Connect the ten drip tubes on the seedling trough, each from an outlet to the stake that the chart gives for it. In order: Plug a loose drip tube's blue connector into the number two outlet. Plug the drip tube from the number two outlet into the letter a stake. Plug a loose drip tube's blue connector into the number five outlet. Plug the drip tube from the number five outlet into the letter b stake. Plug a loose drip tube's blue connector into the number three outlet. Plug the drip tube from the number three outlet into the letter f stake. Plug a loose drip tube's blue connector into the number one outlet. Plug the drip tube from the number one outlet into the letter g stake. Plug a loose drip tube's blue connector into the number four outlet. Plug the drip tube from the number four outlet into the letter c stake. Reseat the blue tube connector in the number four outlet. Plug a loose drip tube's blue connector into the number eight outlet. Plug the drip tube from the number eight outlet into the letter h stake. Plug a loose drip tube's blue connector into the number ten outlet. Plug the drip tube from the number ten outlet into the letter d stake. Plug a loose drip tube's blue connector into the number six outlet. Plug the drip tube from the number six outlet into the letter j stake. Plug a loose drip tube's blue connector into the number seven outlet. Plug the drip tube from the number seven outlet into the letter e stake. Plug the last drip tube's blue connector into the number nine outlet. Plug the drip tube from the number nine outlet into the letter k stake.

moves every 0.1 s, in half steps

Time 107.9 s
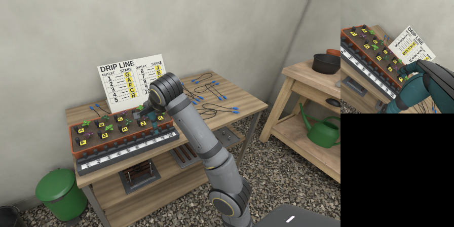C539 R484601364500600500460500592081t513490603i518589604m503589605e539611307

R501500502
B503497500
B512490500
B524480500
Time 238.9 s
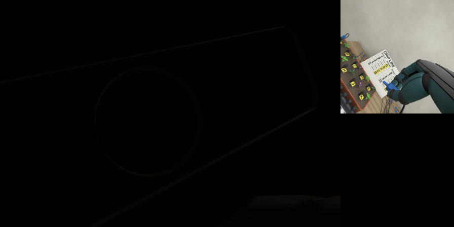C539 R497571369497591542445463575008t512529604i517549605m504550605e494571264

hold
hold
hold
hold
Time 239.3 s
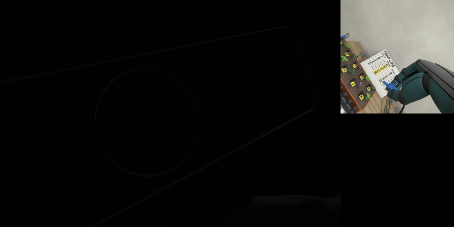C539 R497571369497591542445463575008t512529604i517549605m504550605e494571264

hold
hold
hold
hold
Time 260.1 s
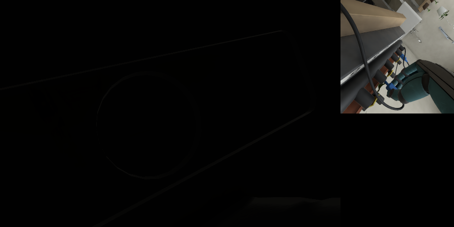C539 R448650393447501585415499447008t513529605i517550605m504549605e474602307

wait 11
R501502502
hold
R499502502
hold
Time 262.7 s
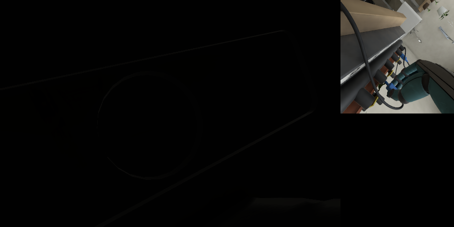C539 R448650393447501585415499447008t513529605i517550605m504550605e474602307

R501502502
R502500501
R501500504
R502498501
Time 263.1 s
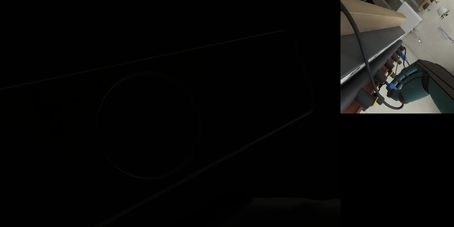C539 R448650393447501585415499447008t513529605i517550605m504550605e474602307

R502498499
R502500499
R500502500
R501504502
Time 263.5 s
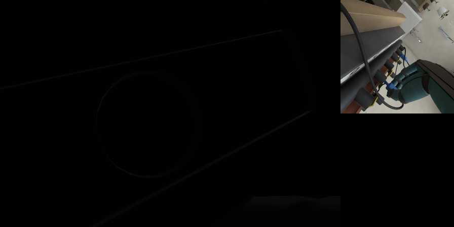C539 R448650393447501585415499447008t513529605i517550605m504550605e474602307

hold
R502504501
hold
hold
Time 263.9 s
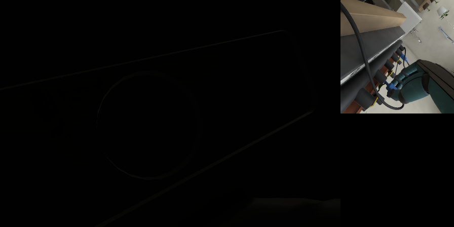C539 R448650393447501585415499447008t513529605i517550605m504550605e474602307

R498502501
R498500501
hold
R497498503
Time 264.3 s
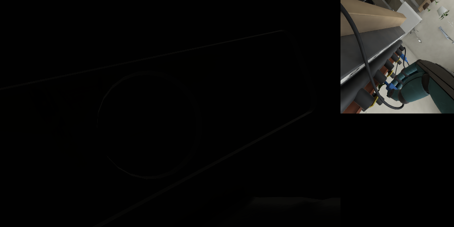C539 R448650393447501585415499447008t513529605i517550605m504550605e474602307

R497498505
R499500504
R501502502
R502504499
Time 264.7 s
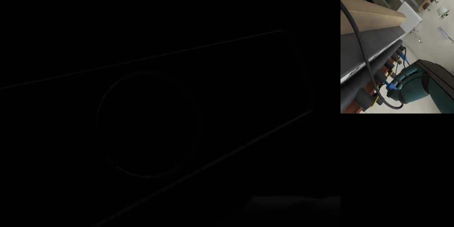C539 R447650393447501585415499447008t513529605i517550605m504550605e474602307

R500504500
R501504502
R501504502
R502504501
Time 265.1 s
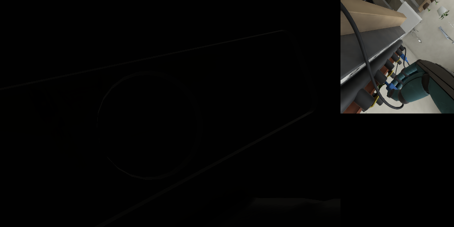C539 R447650393447501585415499447008t512529605i517550605m504550605e474602307

R503502503
R504500505
R502502506
R504500505
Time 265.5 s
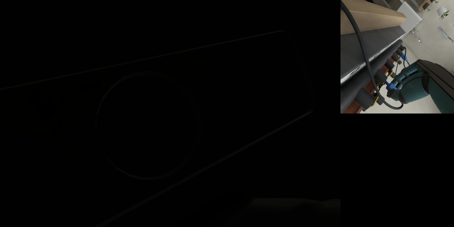C539 R448650394447501585415499447008t513529605i517550605m504550605e474602307

R506500505
R507500502
R507498502
R506498500
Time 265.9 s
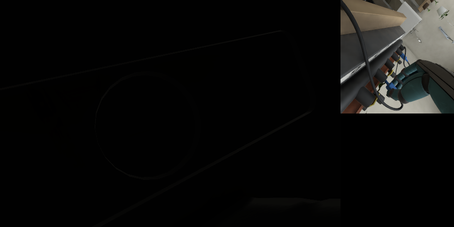C539 R448649394447501585415499447008t514529605i517550605m504549605e474602307

R504500501t501517493m499496498
R502502499
R502504499
hold
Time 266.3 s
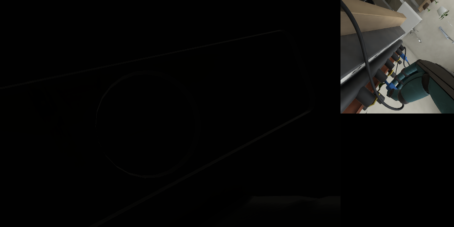C539 R448650394447501585415499447007t513530604i517550605m503549605e474602307

R501504502
R501504502
hold
R502506499
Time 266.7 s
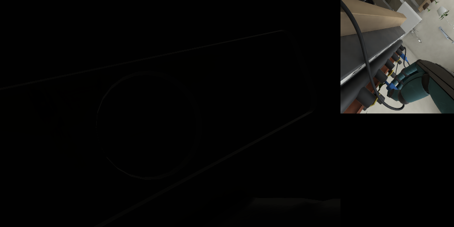C539 R448650394447501585415498447007t513530604i517550605m502550605e474602307

hold
R502508501
hold
R501508502
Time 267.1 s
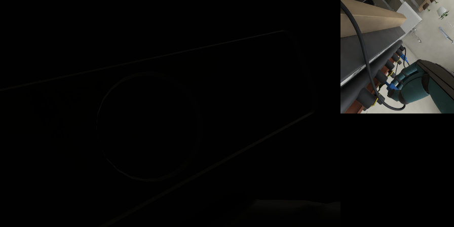C539 R448650393447501585415498447008t512530604i517550605m502550605e474602307

R501508502
R501510502500500500500
hold
hold
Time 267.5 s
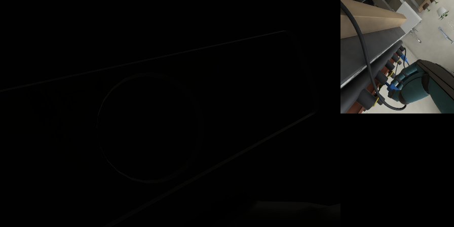C539 R448650393447500585415498447008t511530604i517550605m502550605e474603307

R502506501500500500500
hold
R501506502501500502500
R501506504
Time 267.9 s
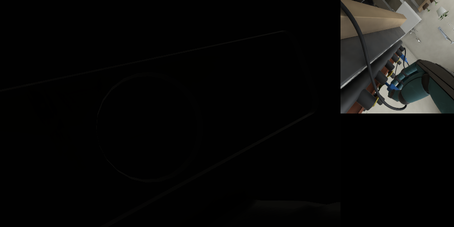C539 R448650393447499585415498447008t511530604i517550605m502550605e474603308

hold
R501502504
hold
R502500501
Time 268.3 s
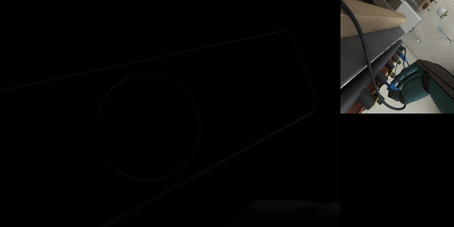C539 R448650393447499585415498447008t511530604i517550605m502550605e474603308

R504500499
hold
R499500498
R496496501
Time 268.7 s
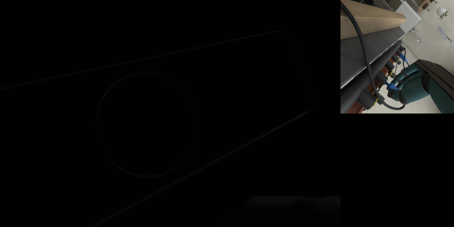C539 R449650393447499585415498447008t512530604i517550605m502550605e474603307

R496500501
R498502501
R498504501
R500506500
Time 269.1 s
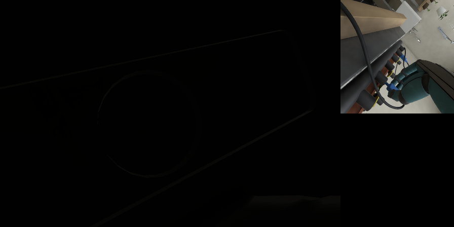C539 R448650393447499585415498447008t511530604i517550605m502550605e474603307

R500508500
R501508502
R501508502t505517494
hold
